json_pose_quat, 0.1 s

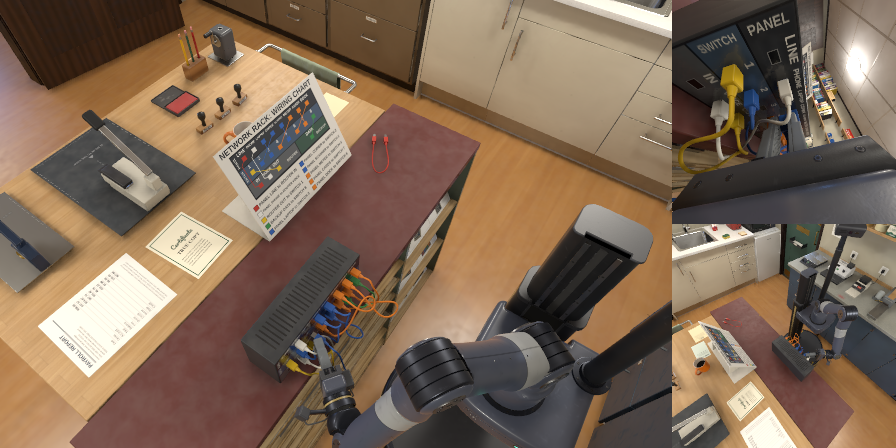R 281 -403 976, -58 -81 0, 0 0 100, 13. Base. Camera 574 -153 2005, -47 -33 -82, -58 82 0
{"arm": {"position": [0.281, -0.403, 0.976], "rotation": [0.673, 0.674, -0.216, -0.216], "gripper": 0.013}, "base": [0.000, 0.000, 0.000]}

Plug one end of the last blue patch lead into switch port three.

{"arm": {"position": [0.281, -0.404, 0.970], "gripper": 0.000}}
